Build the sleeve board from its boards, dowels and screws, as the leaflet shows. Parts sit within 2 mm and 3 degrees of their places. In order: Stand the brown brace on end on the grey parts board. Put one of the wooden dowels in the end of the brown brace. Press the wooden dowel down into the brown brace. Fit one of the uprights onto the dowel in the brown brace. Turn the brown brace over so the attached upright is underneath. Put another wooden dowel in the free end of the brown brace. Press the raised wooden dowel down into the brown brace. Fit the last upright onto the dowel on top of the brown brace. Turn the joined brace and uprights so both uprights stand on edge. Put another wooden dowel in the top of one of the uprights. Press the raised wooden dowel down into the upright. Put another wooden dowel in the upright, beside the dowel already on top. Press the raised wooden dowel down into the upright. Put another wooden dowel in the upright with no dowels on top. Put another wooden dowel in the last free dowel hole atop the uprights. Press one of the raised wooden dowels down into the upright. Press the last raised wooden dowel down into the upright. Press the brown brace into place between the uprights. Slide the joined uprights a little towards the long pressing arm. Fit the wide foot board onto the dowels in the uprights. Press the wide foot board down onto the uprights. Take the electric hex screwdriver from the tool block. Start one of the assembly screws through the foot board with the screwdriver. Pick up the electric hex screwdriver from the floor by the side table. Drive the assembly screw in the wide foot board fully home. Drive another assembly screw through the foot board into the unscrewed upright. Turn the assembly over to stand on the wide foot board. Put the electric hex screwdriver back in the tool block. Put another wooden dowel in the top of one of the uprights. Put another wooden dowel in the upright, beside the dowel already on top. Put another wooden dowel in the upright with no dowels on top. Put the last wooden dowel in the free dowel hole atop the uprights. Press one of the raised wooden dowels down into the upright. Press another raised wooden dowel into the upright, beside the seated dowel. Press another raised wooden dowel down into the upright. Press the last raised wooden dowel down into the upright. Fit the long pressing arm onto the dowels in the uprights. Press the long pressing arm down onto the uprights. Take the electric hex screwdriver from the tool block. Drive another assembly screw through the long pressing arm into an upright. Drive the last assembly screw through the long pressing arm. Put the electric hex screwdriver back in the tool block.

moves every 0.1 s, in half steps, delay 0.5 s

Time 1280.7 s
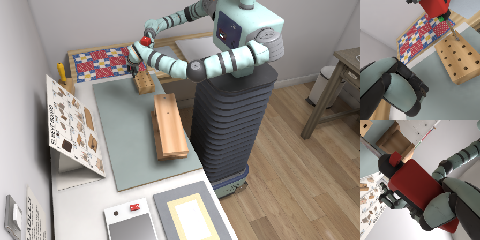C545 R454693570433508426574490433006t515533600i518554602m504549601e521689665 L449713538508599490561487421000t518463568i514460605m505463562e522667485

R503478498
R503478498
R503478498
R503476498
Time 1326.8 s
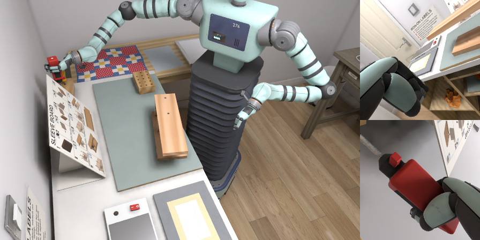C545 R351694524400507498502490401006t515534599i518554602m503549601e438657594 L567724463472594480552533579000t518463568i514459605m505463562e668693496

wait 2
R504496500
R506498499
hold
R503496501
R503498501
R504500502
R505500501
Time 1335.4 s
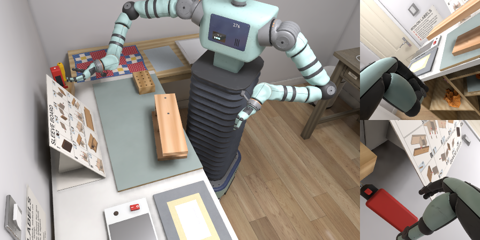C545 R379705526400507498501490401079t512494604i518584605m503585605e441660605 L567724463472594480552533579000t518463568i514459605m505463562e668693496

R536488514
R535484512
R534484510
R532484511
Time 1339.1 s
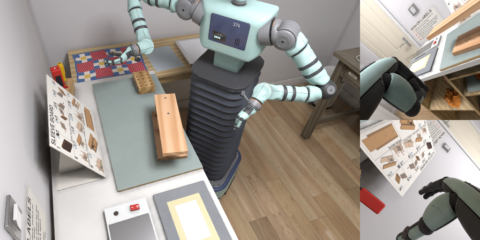C545 R419690541400507498502490401079t512494604i518584605m503585605e445643618 L567724463472594480552533579000t518463571i514457606m505463564e668692496

Lt500506499m500490500
Lt500503499
hold
hold
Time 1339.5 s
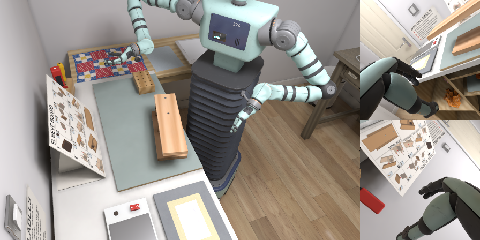C545 R419690541400507498502490401079t512494604i518584605m503585605e445643618 L567724463472594480552533579077t513506604i516417606m503416606e668692496

Lt500501500
hold
hold
hold
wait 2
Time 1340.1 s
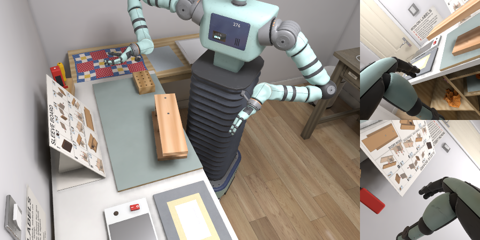C545 R419690541400507498502490401079t512494604i518584605m503585605e445643618 L567724463472594480552533579081t513510603i518411604m503411606e668692496

hold
hold
hold
hold
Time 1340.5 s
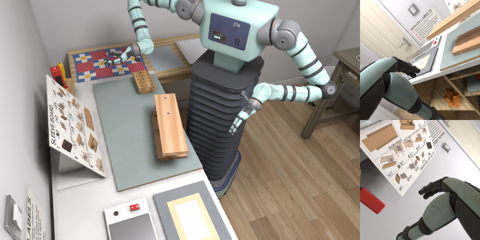C545 R419690541400507498502490401079t512494604i518584605m503585605e445643618 L567724463472594480552533579081t513510603i518411604m503411606e668692496

hold
hold
hold
hold
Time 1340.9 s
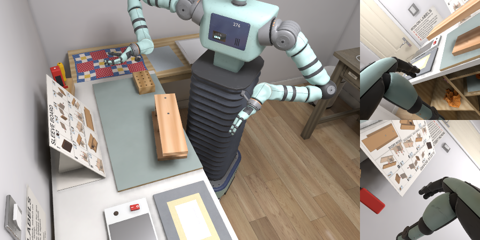C545 R419690541400507498502490401079t512494604i518584605m503585605e445643618 L567724463472594480552533579081t513510603i518411604m503411606e668692496

done
